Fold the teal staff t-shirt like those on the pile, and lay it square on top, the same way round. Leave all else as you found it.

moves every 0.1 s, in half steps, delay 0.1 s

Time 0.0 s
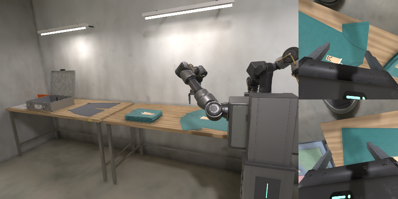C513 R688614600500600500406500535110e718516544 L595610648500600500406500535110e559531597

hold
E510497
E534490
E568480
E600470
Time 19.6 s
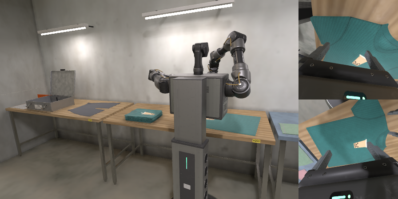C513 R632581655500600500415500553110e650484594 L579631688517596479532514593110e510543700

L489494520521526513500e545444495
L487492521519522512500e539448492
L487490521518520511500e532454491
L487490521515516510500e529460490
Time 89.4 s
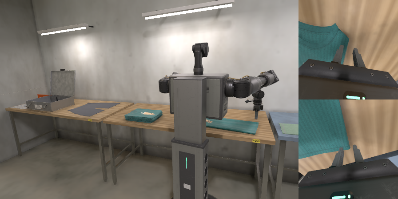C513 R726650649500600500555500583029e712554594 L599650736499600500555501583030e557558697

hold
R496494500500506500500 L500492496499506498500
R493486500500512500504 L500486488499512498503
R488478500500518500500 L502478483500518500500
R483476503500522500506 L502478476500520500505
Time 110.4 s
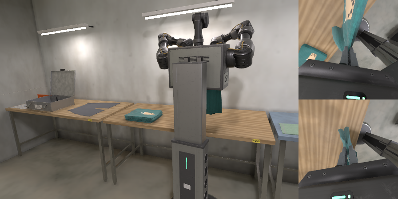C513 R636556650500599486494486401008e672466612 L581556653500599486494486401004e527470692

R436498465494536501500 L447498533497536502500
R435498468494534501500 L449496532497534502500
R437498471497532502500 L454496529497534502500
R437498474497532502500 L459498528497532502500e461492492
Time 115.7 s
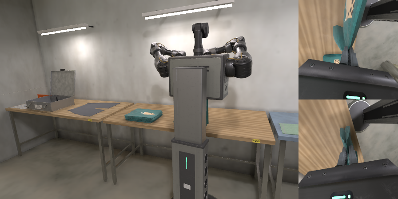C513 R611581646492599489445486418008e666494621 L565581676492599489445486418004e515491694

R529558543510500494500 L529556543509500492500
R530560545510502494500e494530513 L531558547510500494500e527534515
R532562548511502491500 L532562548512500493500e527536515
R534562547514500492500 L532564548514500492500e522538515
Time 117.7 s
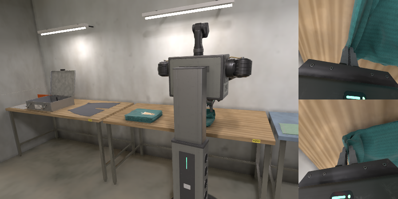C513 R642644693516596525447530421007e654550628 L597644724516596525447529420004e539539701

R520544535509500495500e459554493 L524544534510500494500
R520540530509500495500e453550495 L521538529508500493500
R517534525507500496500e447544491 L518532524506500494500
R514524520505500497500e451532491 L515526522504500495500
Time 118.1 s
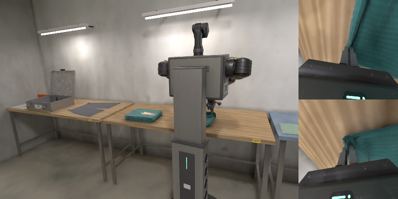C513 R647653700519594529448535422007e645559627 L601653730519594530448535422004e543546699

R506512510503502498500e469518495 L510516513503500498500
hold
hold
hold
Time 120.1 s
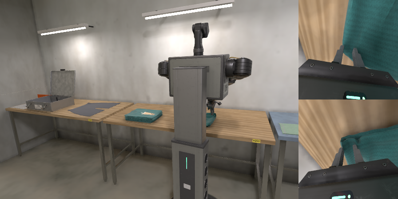C513 R646648699520593531448537423033e654554627 L601648730521592532449538423030e540541700

R509478472497500502500 L495472482496486500500
R517480469497500502500 L496474481496482500500
R518478462495500503504 L497472474493480500500
R519476457495500503500 L497470467493478500500
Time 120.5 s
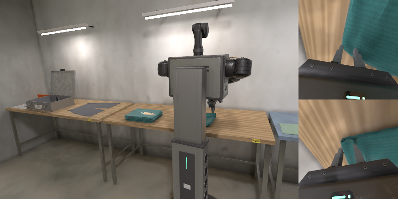C513 R648643694520593530448536422036e664550626 L600642726518593531457536417030e539538701

R520476450493500504503 L496468461493476500503
R521476444494500506500 L499468454493474500500
R522474439494500506504e563474478 L500470447492470498500
R524476433493500504500 L502472439492468498500
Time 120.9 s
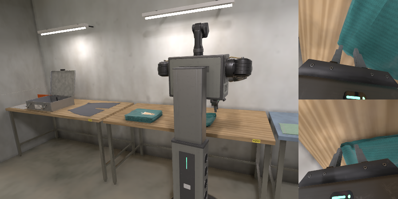C513 R652638684517595526447531421043e677546621 L599636718514595529472532410033e539535701

R523476427493500504503 L502474432493468500500
R521478424491500505500 L506476425490468499500
R521478421491500505504 L507480420490466499500
R522480418491500505500e556472465 L509484414490464499503
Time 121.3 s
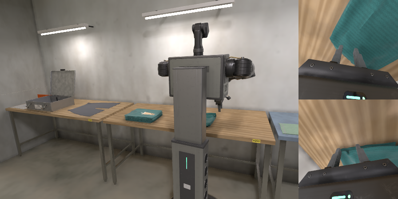C513 R656633670514596522447526420050e689542615 L600631705510596526493527404033e544533700

R521482416491500505503e549460469 L508490410490464499500
R520486415491500505500 L512494408490464499500e557494486
R516488415491500505504e545472465 L511498406488464500500e563490482
R517488417491500505500e541468467 L513502407490462499500e568490477
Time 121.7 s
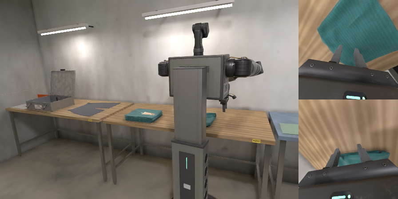C513 R661630654511598518446521418057e699536608 L602629687505597522517521404036e554532698

R516490419491500505504e537470467 L514506409490462499500e565498477
R514492423490500506500 L516512412489464497500e564492475
R511496427490500506503 L517516417489464497503e562498471
R510496432491500505500 L517520421490464499500e556510473
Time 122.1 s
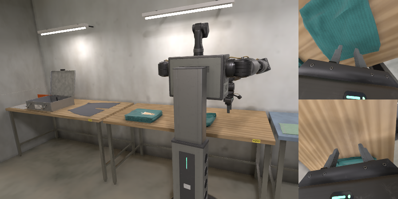C513 R664628638508599512445514418064e706532602 L605631670502599516540514410036e567532693

R508498438493500504500 L516524428490466499500
R508498445493500504500 L516526435490468499500
R505500453493500504500 L516530443490468499500
R504500459493500504500 L515532450492470498500
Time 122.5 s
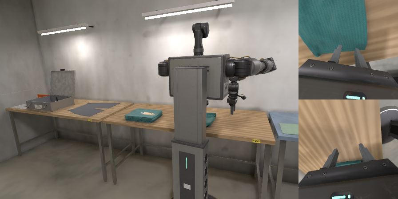C513 R666627626505600508445509417064e711532596 L609635656500600510560508421039e575538688

R502502464493500504500 L515532457492472498500
R501502469493500504500 L514532464492474498500
R499502475493500504500 L513532474494476497500
R499502482495500503500 L511532480495478499500
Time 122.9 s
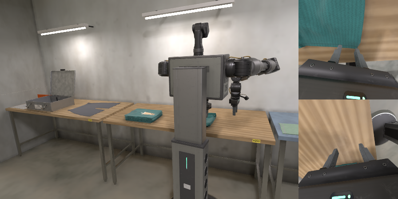C513 R666627620502600503445504417064e713532593 L612642648500600504574503433039e577545685

R499502487497500502500 L510528485495482499500
R498504489497500502500 L507526489495484499500
L505520493497488499500
R498500497
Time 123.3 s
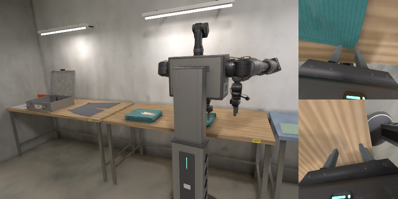C513 R666628617501600501445501417064e714533592 L614648645500600501582500443039e577551684

hold
hold
R500500500
hold
L500506500
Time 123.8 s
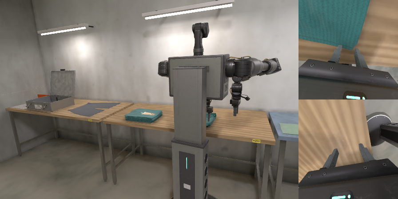C513 R666628617501600501445501417064e714533592 L614648645500600501583500444039e577551684

L503514501
L504522500
L504526500
L506530499
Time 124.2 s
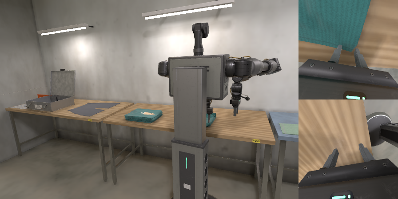C513 R666628617501600501445501417064e714533592 L614652645500600501583501444039e577553683

L506530499
L506530499
L504528500499500498500
L504524500
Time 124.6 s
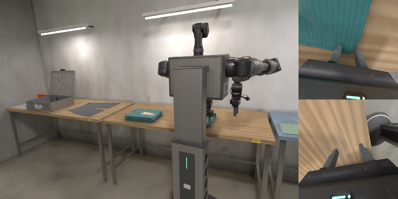C513 R666628617501600501445501417064e714533592 L616658645500600500583500444039e578558681

L503518501
L503510501
hold
hold
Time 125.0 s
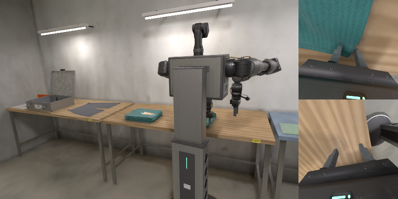C513 R666628617501600501445501417064e714533592 L616660645500600500583500444040e577559680

hold
L500502500
L500504500
hold
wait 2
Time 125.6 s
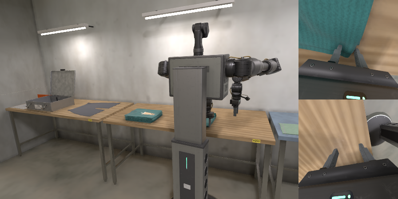C513 R666628617501600501445501417064e714533592 L616661645500600500583500444040e577560680

L500502500
L500504500
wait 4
L498502501498498501493
L497504502
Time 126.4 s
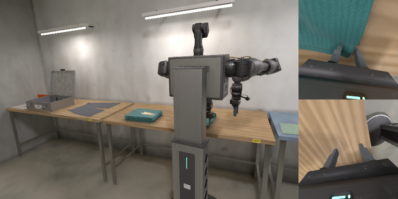C513 R666628617501600501445501417064e714533592 L616661645500600500583500444040e577560680

L493504504500500500490
L493502504
L493502504500500500492
L491504505
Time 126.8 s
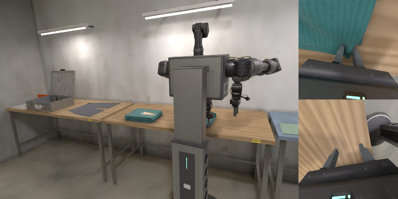C513 R666628617501600501445501417064e714533592 L615661646500600500583500445021e577560681

L491504505500500500493
L490504506
L490504506500500500493
L490504506498500501493
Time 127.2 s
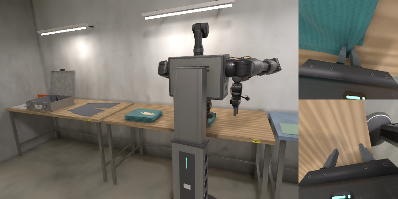C513 R666628617501600501445501417064e714533592 L614661647500600500583500445008e575560682

L491504505
L493504504
hold
hold
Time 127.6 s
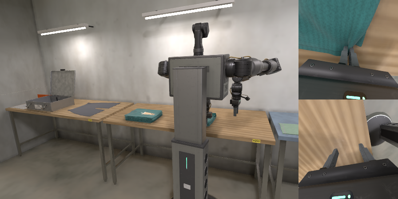C513 R666628617501600501445501417064e714533592 L613661647500600500583499445006e574560682

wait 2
R496500505500494500500 L495498503500502500500
R493500508500488500500 L494490506500506500500
R488500511498482501500 L493484508500510500500
R487500514498478501497 L493480508500510500490
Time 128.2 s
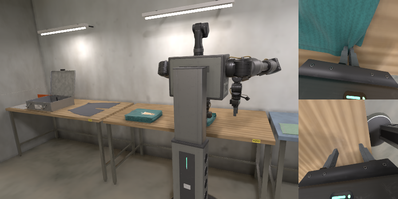C513 R665628618501600500449501414064e713533593 L612660648500600500582499443006e573558684

R486502515500476500500 L493476508501512502500
R484502516500474500500 L492472509501514502500
R480502518501472502500 L491470512500514500500
R480502521501470502497 L490470515500514500500
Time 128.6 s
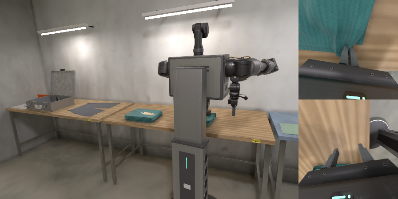C513 R662628621500600500464500407061e710533597 L611655649500600500577500436005e572554686

R477504525500466500500 L488468519500516500500
R474506524500464500497e474496531 L486466520500518500500
R473508525502464499500 L484466525500518500500
R473508525502464499500 L483466526500520500500
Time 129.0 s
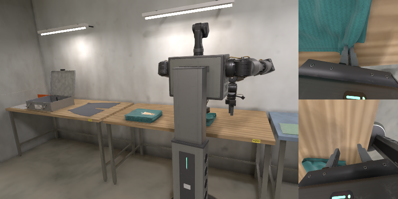C513 R658629625500600500487500401055e706533602 L608649653500600500569500428005e569548689

R469510527500462500500 L481466532500520500500
R469512530500462500495 L481464532498520501500
R467512531500462500500 L480466537499520503500
R466514529500460500500 L479466540500520500500
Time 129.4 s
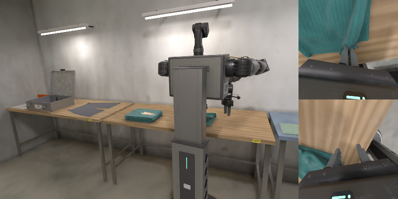C513 R652632631500600500512500401050e699535608 L605642659500600500559500419005e564541693

R464516530500460500500 L476468542500520500500
R464518530500460500495 L475468544500520500500
R464516530500462500500 L473468545500520500500
R461518529501462502500 L475468549500518500500
